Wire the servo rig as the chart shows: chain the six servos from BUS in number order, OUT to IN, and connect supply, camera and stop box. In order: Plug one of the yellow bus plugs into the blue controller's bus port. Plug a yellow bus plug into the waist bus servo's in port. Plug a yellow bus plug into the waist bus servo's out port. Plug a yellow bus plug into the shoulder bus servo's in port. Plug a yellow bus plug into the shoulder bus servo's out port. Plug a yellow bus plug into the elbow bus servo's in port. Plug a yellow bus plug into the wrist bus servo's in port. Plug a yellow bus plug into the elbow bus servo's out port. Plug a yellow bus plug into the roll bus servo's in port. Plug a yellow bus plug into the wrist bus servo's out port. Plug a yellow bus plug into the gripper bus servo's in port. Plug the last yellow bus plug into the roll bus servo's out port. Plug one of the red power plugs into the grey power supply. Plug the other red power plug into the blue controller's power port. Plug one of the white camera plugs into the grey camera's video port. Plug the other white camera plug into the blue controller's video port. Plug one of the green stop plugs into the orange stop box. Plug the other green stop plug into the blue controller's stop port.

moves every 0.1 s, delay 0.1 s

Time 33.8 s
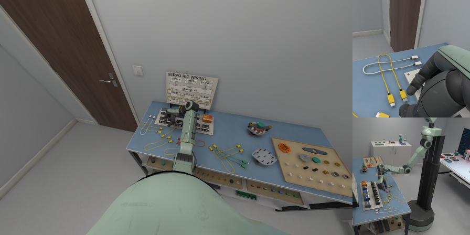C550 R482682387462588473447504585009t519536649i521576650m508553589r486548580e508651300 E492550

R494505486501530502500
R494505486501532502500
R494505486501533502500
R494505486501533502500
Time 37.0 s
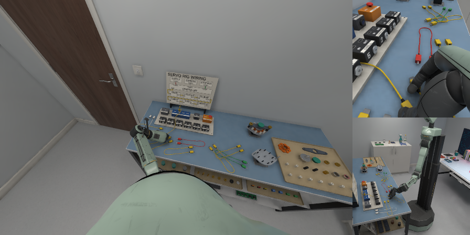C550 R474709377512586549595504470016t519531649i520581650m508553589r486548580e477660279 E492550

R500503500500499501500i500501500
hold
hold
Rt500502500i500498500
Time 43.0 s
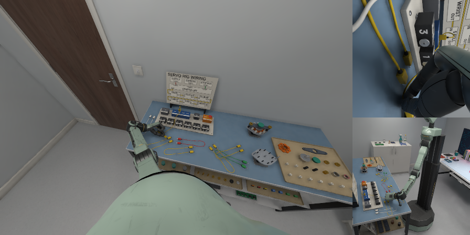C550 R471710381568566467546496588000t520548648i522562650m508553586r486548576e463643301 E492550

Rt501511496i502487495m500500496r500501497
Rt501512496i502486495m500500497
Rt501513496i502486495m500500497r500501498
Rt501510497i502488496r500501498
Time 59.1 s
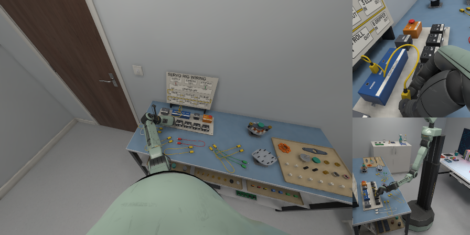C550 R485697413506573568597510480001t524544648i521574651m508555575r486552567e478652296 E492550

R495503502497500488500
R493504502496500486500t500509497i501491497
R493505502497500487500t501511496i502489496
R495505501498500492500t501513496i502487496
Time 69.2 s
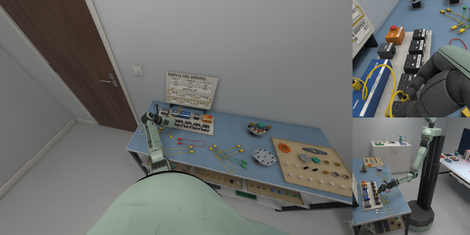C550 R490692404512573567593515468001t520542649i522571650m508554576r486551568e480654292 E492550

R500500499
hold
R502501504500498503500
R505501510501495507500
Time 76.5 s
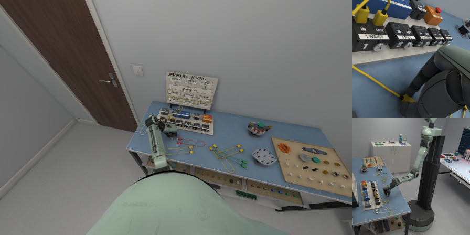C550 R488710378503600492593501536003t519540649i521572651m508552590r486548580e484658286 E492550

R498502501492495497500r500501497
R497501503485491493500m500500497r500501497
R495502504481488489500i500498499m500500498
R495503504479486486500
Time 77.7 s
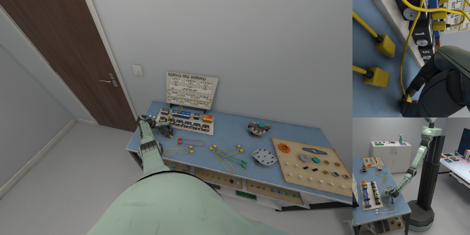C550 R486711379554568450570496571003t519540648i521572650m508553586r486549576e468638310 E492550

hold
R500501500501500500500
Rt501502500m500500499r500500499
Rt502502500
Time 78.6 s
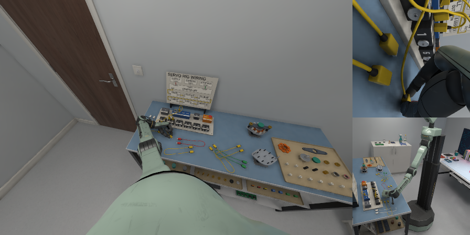C550 R486711379555567450570496572001t519542648i521571650m508553583r486549573e467636311 E492550

Rr500501497
Rt504519494m500500497r500501497
R501496501502501501500m500501497r500501497
R503487502504503502500
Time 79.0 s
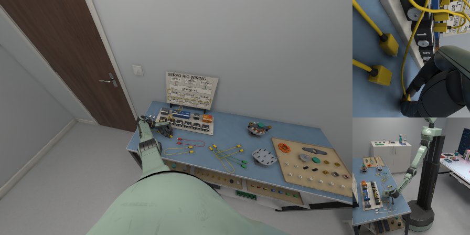C550 R486711379555567450570496572001t519542648i521571650m508553579r486551569e467636311 E492550

R505480502506504502500
R508478502510505503500
R513480503516509504500
R517482505521512505500
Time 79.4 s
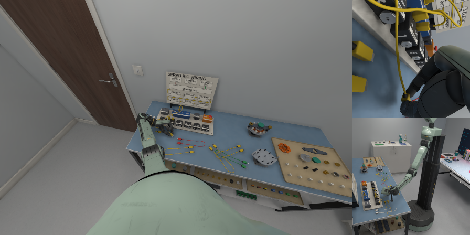C550 R488704380550574455574491567001t520542648i521571650m508554577r486551568e471643305 E492550

R520482506525514506500
R523483507531517508500
R525485507535519509500
R526487507537520509500
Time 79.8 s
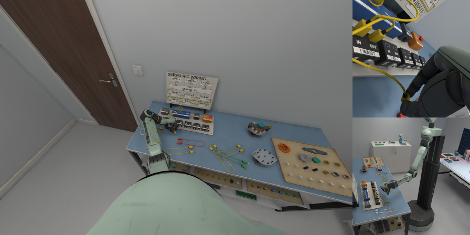C550 R495697383534592478587478543001t520542648i521571650m508554577r486551568e479651297 E492550

R526489507538521509500
R526490507538521509500
R527492508537521509500
R528494511536520509500
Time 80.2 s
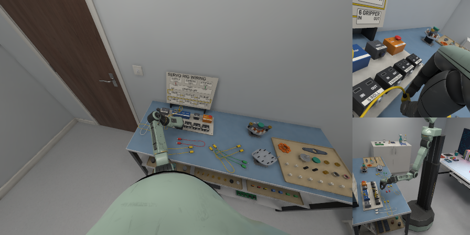C550 R506692389519595525598480500001t520542648i521571650m508554577r486551568e486658287 E492550

R527499514532517508500
R520507515521511505500
R512512512511506503500
R505508507
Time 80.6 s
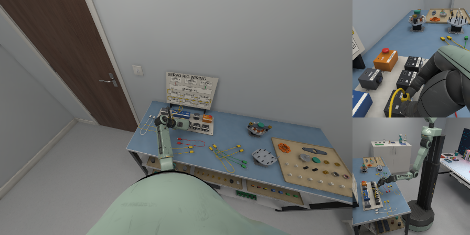C550 R517691396520577560596498471001t520542648i521571650m508554577r486551568e490660283 E492550

hold
hold
hold
R504501506502499507500
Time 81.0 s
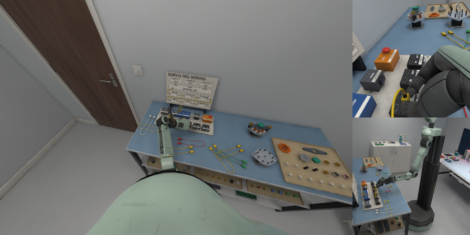C550 R519693398520575563595501469001t520542648i521571650m508554577r486551568e491660284 E492550

R508502513504498514500
R510503514504498514500
R508505512503498511500
R504505507501498506500
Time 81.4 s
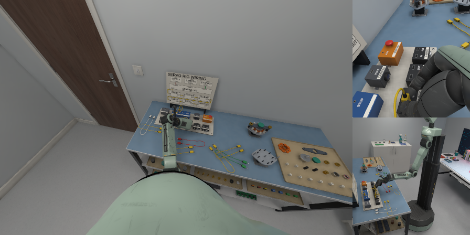C550 R521694402507575566594516471001t520542648i521571650m508554577r486551568e493659285 E492550

R501504502500499502500
R501503499
R503502498t503518494i503482494m500500499
R504501498
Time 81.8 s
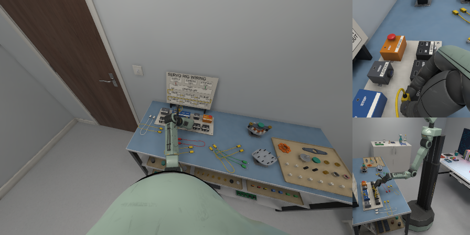C550 R522696404502574567594522473001t520542648i521571650m508554577r486551568e495659286 E492550

R503501499500500499500
R499502500499500494500
R494502501497500488500
R492504502496500486500
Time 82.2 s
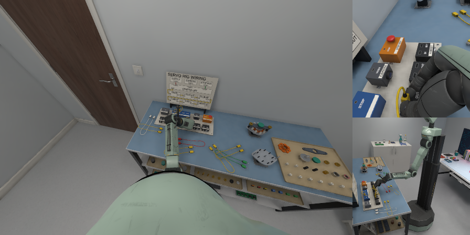C550 R522696404505574567594518473002t521542648i521571650m508554576r486551568e494659286 E492550

R492505503497501486500
R495504502498500491500
R498504501
R499504501499500500500
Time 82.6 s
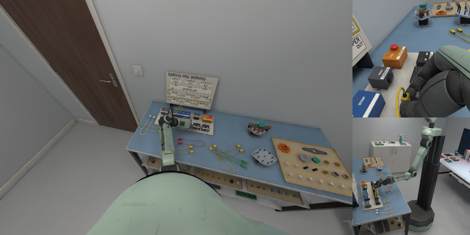C550 R521696405519575564596500472001t521542648i521571650m508554576r486551568e491658288 E492550

hold
hold
R498507501499500499500t502521492i504478491
R498510501498500498500t503529488i506471487
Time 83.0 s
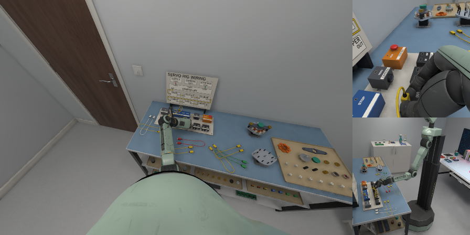C550 R520696405519575564596499472001t521542648i521571650m508554576r486551568e491658289 E492550

R498512501t503530487i506470486
R499514501
Ri506469486
R499510501
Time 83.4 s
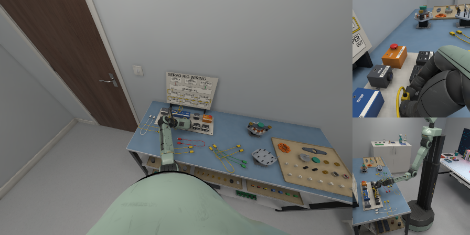C550 R520698405521575563596497472001t521543648i521571650m508554576r486551568e490657290 E492550

hold
hold
R500505500499500500500t501515495i503484494
R500500499500500500500t499500500i500499500
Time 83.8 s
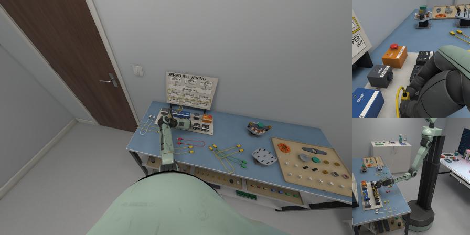C550 R520698405521575563596497472001t521543648i522571650m508554576r486551568e490657290 E492550

R499499499t500499500i500501500
R499498498i499501500
R498496496
R498491494t500500499i499500500
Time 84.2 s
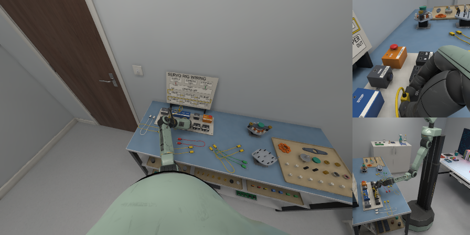C550 R520698404521575563596497472004t521540648i522573650m508554576r486551568e490658288 E492550

R496481489i500500499
R493472484499499499500t500498500m500500502r500499502
R484469475491493494500t499498501i500501500m500499506r500499506
R474470468483486489500t499498501m500497507r500497508
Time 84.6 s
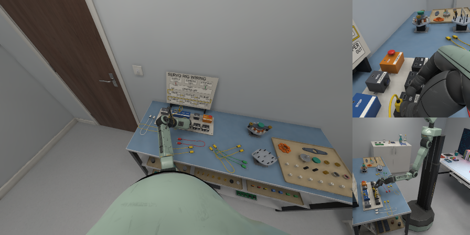C550 R519692400521575563596497472004t521541647i521573650m508554576r486551568e490660284 E492550

R465480464476480486500m500500506r500498508
R457492466472477483500m500500503r500499506
R451498473470475481500m500500503
R447500482469474481500m500500503r500500502
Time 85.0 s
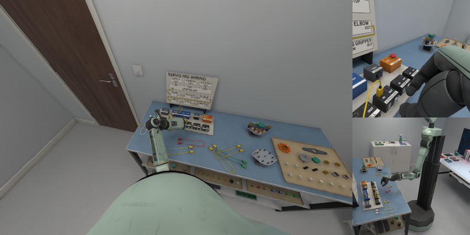C550 R503681383523588541596473505006t520538648i521574650m508553583r486548578e487663275 E492550

R443501490468473480500
R440502495467472480500m500500503
R437503501466472480500i500501500m500500503
R435506507465472479500
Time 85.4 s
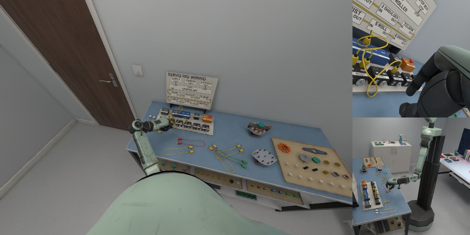C550 R480682376541591510572461558006t520538648i521574650m508552587r486548579e478661276 E492550

R444510514470475482500m500500502
R461513521478481488500
R474515524483486492500
R482517524486488493500
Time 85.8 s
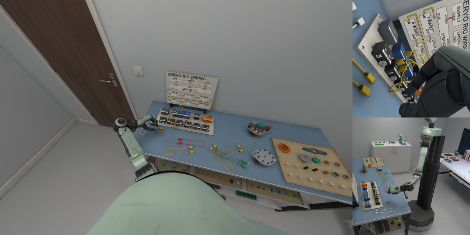C550 R458685381565576491536480591006t520538648i521575650m508552589r486548579e464652288 E492550

R490522520488489494500
R496522514491491496500
R499513507
hold
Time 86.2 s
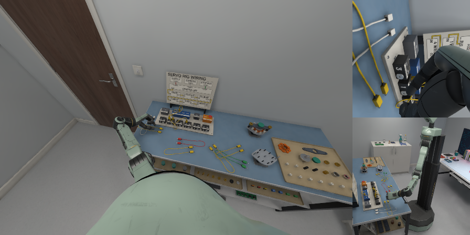C550 R453693389574566488520496598006t520538648i521575650m508552590r486548579e458644296 E492550

R501501500
hold
R502504500t499498500i499501500
R507513499500499500500
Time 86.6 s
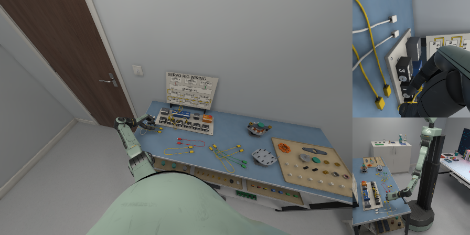C550 R453694390574566488519496598006t520538648i521575650m508552590r486548579e458644297 E492550

R513523498
R515528497500499501500t500499500
R514529497500498501500
R509525498
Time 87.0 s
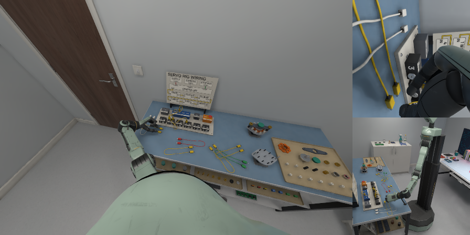C550 R457703389574567489518496598009t519536648i521576650m508552590r486548579e461646295 E492550

R504518499
R501509500
hold
hold
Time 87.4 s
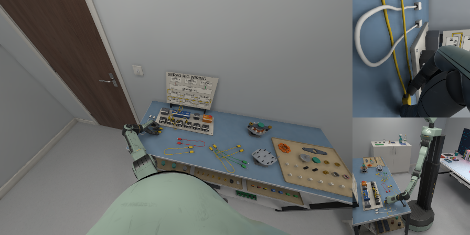C550 R460711388574567490517496599009t518536648i521576650m508552590r486548579e462647295 E492550

Rt501502500i500497500
Rt501504500i500495500
Ri501494500
Rt501504500i501493499
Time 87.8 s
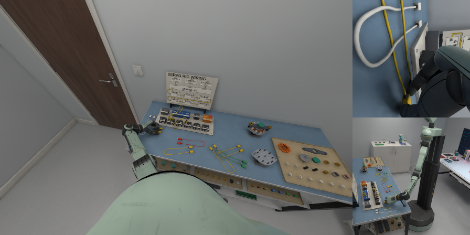C550 R460711388574567490517496599006t518538648i521574651m508552590r486548579e462647295 E492550

Rt501504500i501492499
Rt501500500i501496499
Rt502508498i502490497m500500498r500500499
Rt502515495i503483494m500499496r500500496
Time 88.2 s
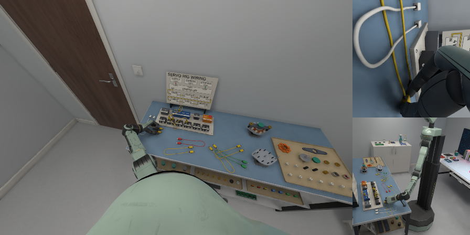C550 R460711389574567491517496599003t519539649i521572651m508552590r486548579e462647295 E492550

Rt503520493i504479492
Rm500500496r500500496
Ri504479492m500500496r500500497
Ri503478492m500500496r500500497
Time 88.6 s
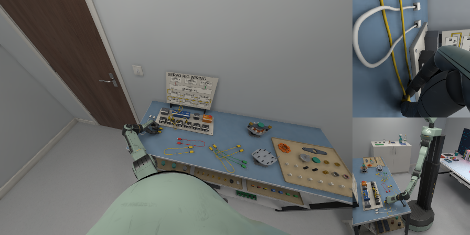C550 R460711389574567491517496599000t519542648i522571651m508552585r486548575e462647295 E492550

Rm500500496r500501497
R499498498m500500496r500501497
R497484494500501501500
R493472487503503503500t502515495i503483494m500500497r500501497
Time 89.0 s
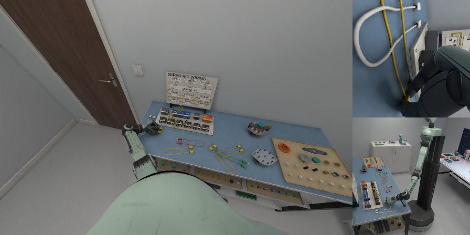C550 R460710388574567490517496598001t519541648i521570650m508552580r486549571e462647294 E492550

R484471473507507505500i503484494m500501497r500501497
R477476460510511507500t503517495i503482494
R474483454513513509500t503519494i503480493m500501498r500502499
R482488453515515510500i503480492m500501499
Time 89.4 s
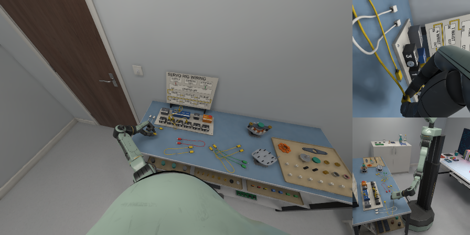C550 R451698375565575491529486595001t519541648i522570651m508553577r486550568e463653285 E492550

R506491459516516511500t503520494
R529493467516517512500
R546496479518519513500
R556498490519520514500
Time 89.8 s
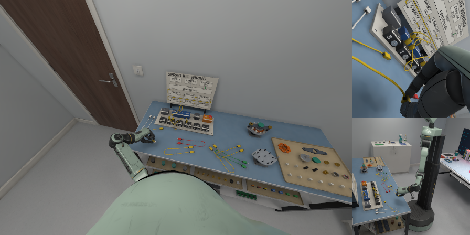C550 R454695360551586498550473582002t519540648i522569650m508554576r486552568e471661271 E492550

R560499494520520514500
R560499494521521514500
R560500495522521514500
R559499498522521514500
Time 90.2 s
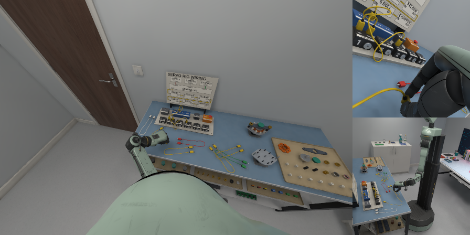C550 R481695356529594516581467548002t518540648i522569650m508554576r486552568e486667259 E492550

R557497507521521514500
R552494518521520514500
R545492530520519513500
R538490539519518512500
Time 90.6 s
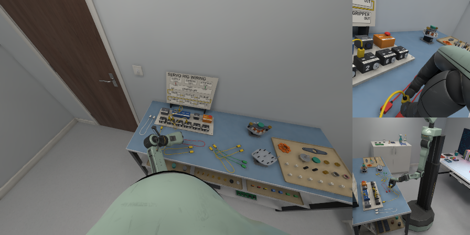C550 R504693362515591539597479512002t518540648i522569650m508554576r486552568e493668253 E492550

R534489544518517512500
R532490545517516511500
R531493544515514509500
R528497542512512507500
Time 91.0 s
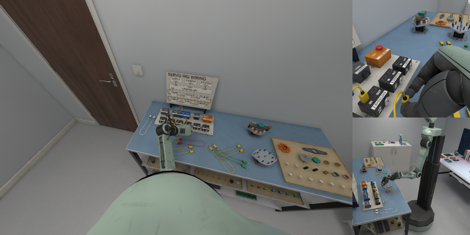C550 R517689380511582556599495487002t518540648i522569650m508554576r486552568e493666266 E492550

R520506534508508505500t504521493i503481493
R512512523505504503500
R505509511
hold
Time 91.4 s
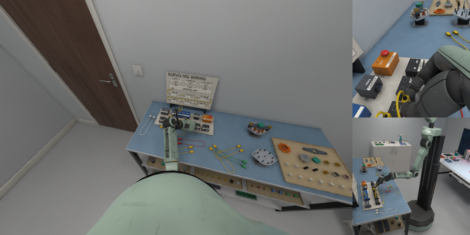C550 R526692395512575565596506474002t518540648i521569650m508554576r486552568e495663277 E492550

Rt505518494i503484494
Rt504512497i502490497r500500499
R501501502501500501500t503509497i501492497
R505501508501500507500
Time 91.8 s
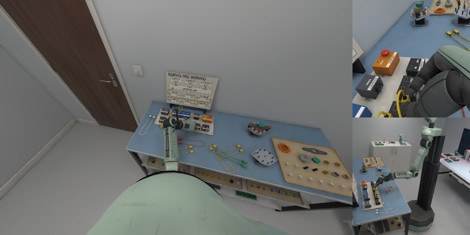C550 R526692396512575565596506475002t519540649i522570651m508554576r486552567e495662278 E492550

R508502513502500513500
R509503515502499513500t502510497
R507506512502499510500t503512497i502489497
R504505507501500506500t502514496i502487496
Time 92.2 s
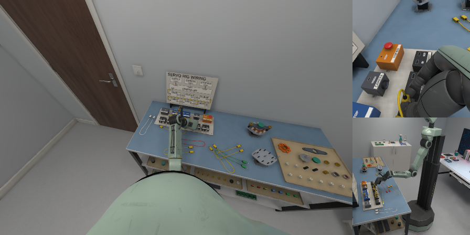C550 R529693401499574567594523475003t520540648i521570650m508554576r486552567e497661282 E492550

R501504502t503516495i503485495
R501503499t501512496
R502502498t500507498i501490497
R503501499
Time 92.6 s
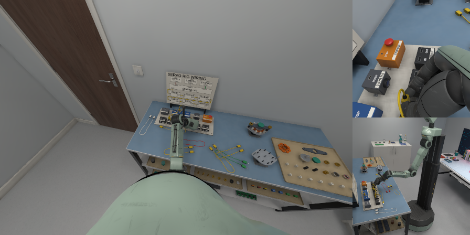C550 R530695402497574567593526475002t519541648i522570650m508554576r486552567e499660283 E492550

R503500499t501508498
R500501500499500496500
R496502501498500492500
R493502502498500490500
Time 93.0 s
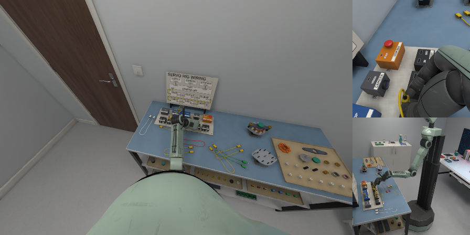C550 R530695402500575567594522475003t519540648i521570650m508554576r486552567e498660283 E492550

R493504501498500490500t501511497i502489496
R496503501498500494500t501512497i502487496
Rt501514496i502485495
Rt501516495i503483494
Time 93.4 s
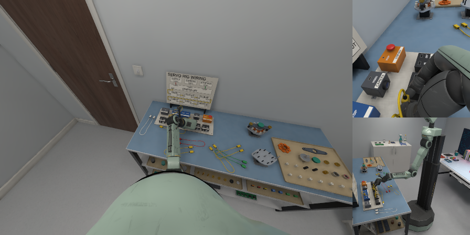C550 R529696403508576565596511475002t519540648i521570650m508554576r486552567e496660284 E492550

Rt501518494i503481493
R499503501t502522492i504477491r500500501
R498506501499500499500t503530488i506470486
R497509502498500497500t503531488i506468485
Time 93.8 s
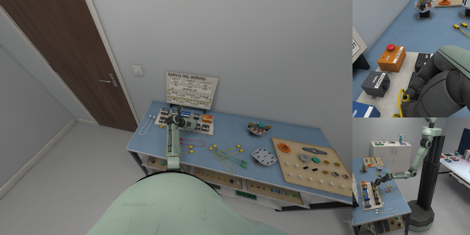C550 R529696403509576565596511475002t519541648i521569650m508554576r486552567e496660285 E492550

R497511502
R497513502
R497514502
R496515503
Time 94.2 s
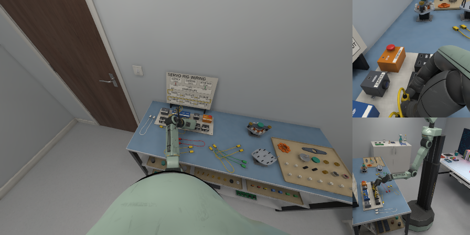C550 R528697403511576564596508474001t520542648i522570650m508554576r486552568e495660286 E492550

hold
hold
R498511502498499501500
hold
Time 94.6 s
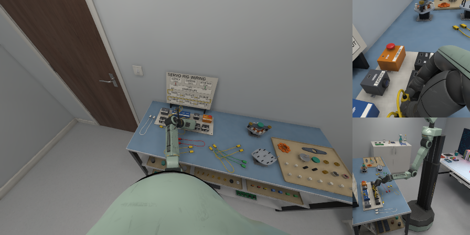C550 R528698404511576564596508474001t520542648i523569650m508554576r486552568e495660286 E492550

hold
R500506501499500500500t502523492i503475490
R501501500500500500500t501508498i501491497
R501500499t501500500i501500500
